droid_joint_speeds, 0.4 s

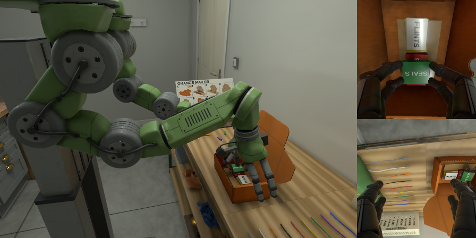R joints 1 -45 96 62 42 -121 -49, 478 -202 1059, 26 0 -97, 0 100 0, 126, tips 18 -72 147, 18 73 146, -18 73 147, -18 -73 146. L joints -21 9 46 40 38 -116 59, 542 21 912, 0 0 -100, -100 1 0, 48, tips 18 31 146, 18 -33 146, -18 -32 146, -18 32 146. Torso joints 825. Base. Camera 194 -628 1464, 13 90 -42, 99 -15 -2

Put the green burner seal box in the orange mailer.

[0.00, 0.00, 0.00, 0.00, 0.00, 0.00, 0.00, 0.08, 0.002, 0.026, 0.000, 0.000, -0.024, 0.000, 0.000, -0.022, 0.000, 0.000, 0.023, 0.000, 0.00, 0.00, 0.00, 0.00, 0.00, 0.01, 0.00, 0.73, -0.001, 0.035, 0.010, -0.003, -0.050, 0.016, -0.003, -0.050, 0.019, -0.003, 0.047, 0.016, 0.000, 0.000, 0.000, 0.000]
